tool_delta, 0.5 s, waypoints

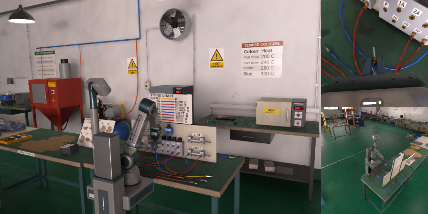R -71 674 2092, -7 90 44, 99 0 16, 14. Base. Camera 1625, 0 16 99, 100 3 0

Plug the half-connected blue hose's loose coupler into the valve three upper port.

R499566495476499549487 B500500500
